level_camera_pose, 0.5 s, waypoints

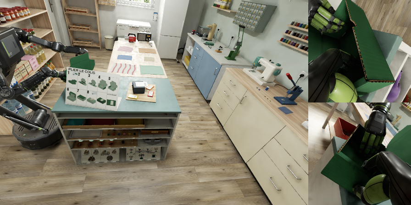R -734 802 1189, 11 96 24, 41 -26 87, 4, tips 16 39 123, 21 58 124, 4 57 124, -12 59 120, -28 59 110. L -649 821 1378, 27 96 -5, 30 -4 95, 93, tips 15 8 124, 21 -97 127, 4 -102 125, -13 -103 122, -28 -102 104. Base. Camera 1701, 8 63 77, 99 -12 0
R317700547511596524541474587004t500500500i500500500m500500500r500500500l500500500 L338705594527596495530496595093t500500500i500500500m500500500r500500500l500500500 B500500500

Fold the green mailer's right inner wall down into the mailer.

R317701548504599510543489590000t503524488i499487494m501493496r500501500l501495499 L338706595528596497530495595092t501501500i502502501
